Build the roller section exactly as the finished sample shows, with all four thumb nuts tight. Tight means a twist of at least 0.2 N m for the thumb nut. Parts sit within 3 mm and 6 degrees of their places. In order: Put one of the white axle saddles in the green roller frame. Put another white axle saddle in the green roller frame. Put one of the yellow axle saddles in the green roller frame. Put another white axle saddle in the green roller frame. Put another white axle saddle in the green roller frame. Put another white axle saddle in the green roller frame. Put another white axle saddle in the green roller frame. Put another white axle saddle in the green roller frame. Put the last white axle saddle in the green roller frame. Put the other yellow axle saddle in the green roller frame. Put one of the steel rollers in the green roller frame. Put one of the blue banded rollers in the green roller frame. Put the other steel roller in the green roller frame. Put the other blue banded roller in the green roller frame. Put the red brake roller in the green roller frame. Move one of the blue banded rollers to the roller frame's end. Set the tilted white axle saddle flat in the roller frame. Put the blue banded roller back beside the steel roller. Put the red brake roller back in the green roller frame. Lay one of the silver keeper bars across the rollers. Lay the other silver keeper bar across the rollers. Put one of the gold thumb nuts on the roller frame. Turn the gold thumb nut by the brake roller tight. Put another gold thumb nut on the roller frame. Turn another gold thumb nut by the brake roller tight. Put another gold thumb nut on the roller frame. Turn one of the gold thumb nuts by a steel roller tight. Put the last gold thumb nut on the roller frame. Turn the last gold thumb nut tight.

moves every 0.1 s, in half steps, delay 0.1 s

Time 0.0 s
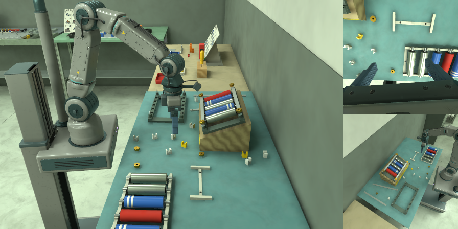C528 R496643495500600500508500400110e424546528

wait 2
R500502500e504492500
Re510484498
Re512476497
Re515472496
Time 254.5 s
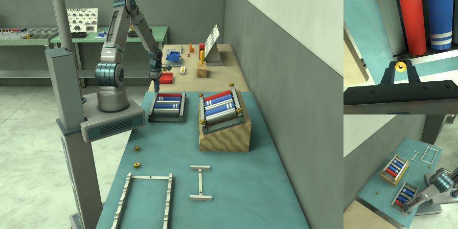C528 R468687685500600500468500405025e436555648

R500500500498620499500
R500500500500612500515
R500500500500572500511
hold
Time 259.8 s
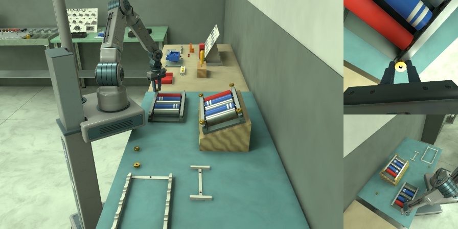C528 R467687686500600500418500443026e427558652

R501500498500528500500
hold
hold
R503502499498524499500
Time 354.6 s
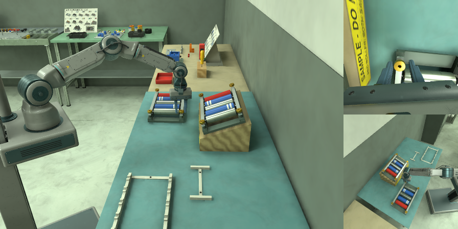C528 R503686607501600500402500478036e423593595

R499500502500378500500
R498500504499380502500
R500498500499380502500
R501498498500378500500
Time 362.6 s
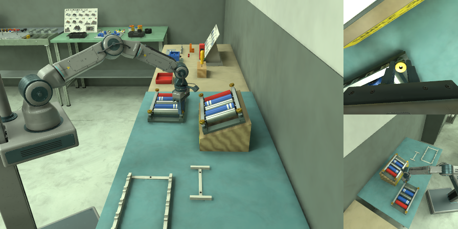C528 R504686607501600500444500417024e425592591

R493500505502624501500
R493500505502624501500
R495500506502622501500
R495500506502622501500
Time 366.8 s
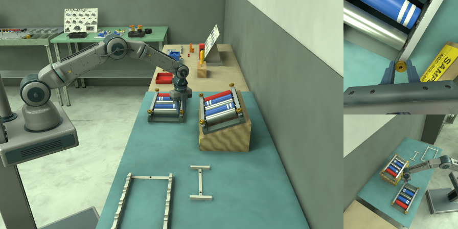C528 R504687608500600500592500539025e432588577

R497500496500622500500
R497500496500624500500e484504532
R495500497499624502500
R495500497499624502500
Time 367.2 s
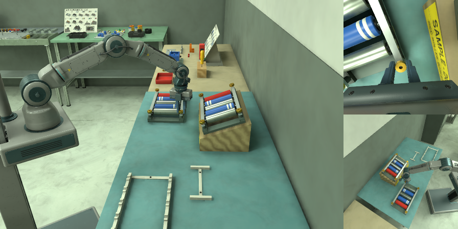C528 R504687608501600501589500455025e429588582

R495500497499624502500
R494500499499624502500
R493500501499624502500
R493500501501622503500
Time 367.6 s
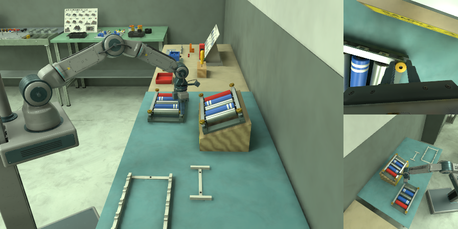C528 R505687607501600500520500402025e427590587

R493500501501622503500
R492500503501624503500
R494502504500624500500e486516529
R493502505500622500500
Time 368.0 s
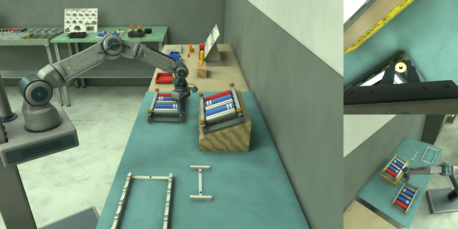C528 R504687607501600500435500424025e425592592

R495500506502622501500
R495500506502624501500
R495500506502624501500
R495500506502622501500
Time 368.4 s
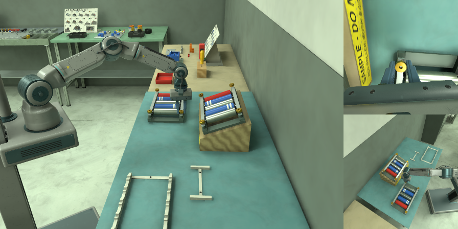C528 R504687607500600500400500503025e423595596

R496500507500614500514e489520522
R497500505500574500511
hold
R501500498
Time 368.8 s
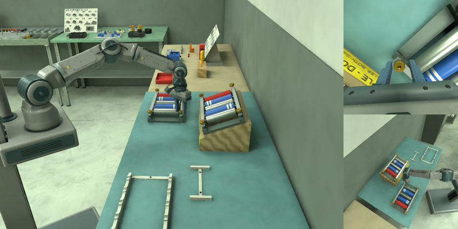C528 R503687608500600499429500570036e421598600

R502500496502492501500
R501500498500452500500
R501500498500406500500
R501498498500384500500
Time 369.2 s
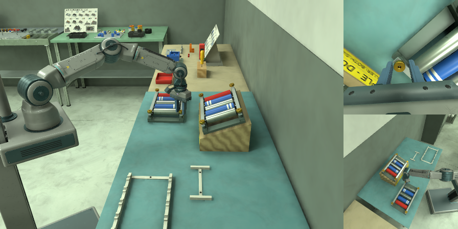C528 R503687608500600500421500561036e421598599

R501498498500378500500
R500498500500378500500e507486486
R500498500500378500500
R498500499500380500500
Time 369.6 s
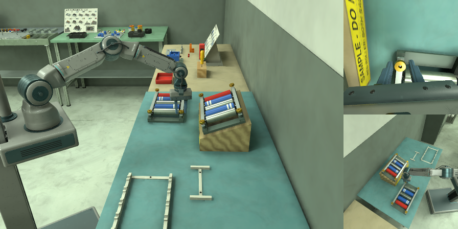C528 R504687607500600500402500478036e423594595

R498500499500380500500
R499500502500378500500
R501500503500378500500
R502498501500378500500
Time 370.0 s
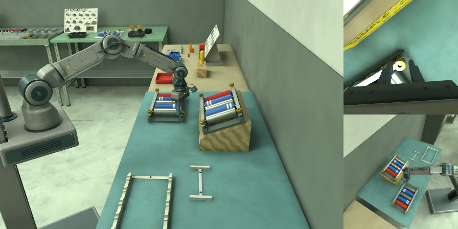C528 R503687607500600500457500410036e425591591

R500498500500380500500e511494481
R498500499500380500500
R497502501500378500500
R501498498500378500500
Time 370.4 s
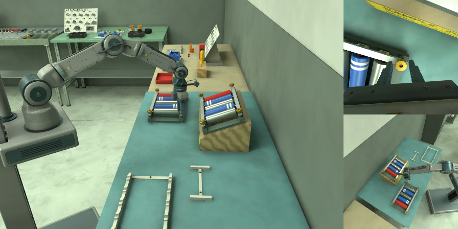C528 R503687607500600500543500410036e427589586

R501498498500378500500
R500498500500380500500
R497500501500380500500
R499500502500380500500
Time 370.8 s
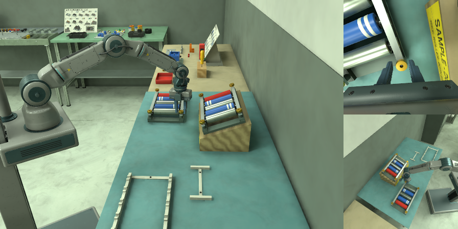C528 R504687607500600500598500478036e430587580

R500500500500386500464e508500484
R503500499500428500500
R500500500500474500500
hold
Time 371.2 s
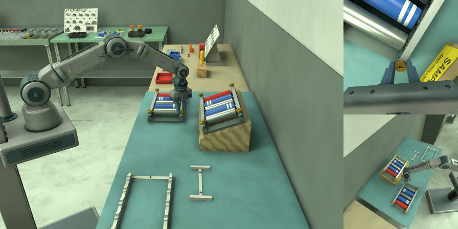C528 R504687608500600500586500551025e432587576

hold
hold
R498500499500550500500
R497500501500600500500
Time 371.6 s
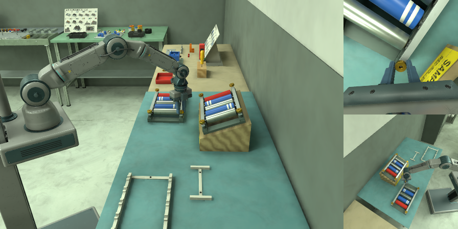C528 R504687608500600500587500549025e432587576

R497500501500622500500
R497502501500624500500
R496500500500624500500
R496500500499624502500
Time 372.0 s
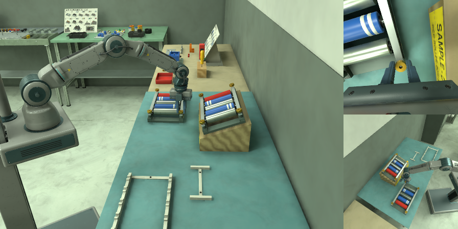C528 R504687607500600501594500465025e430588581

R496500500499624502500
R496500500499624502500
R495500502499624502500
R495500502499624502500
